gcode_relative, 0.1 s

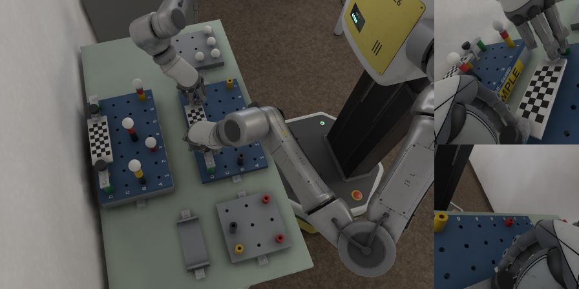R 572 -87 86, 2 0 -100, -64 76 -1, 37, tips 14 24 134, 25 77 135, 7 77 135, -11 44 71. L 571 96 85, -2 0 -100, -79 61 2, 36, tips 14 -24 134, 26 -76 135, 7 -77 135, -11 -44 71. Base. Camera 656 526 946, -12 -44 -89, -96 26 0

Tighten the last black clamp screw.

T1 G91 G1 X0.6 Y0.1 Z0.7 A0.1 B-0.4 C12.2 S28.0
T2 G91 G1 X0.5 Y-0.2 Z0.1 A-0.4 B-0.1 C12.1 S27.2
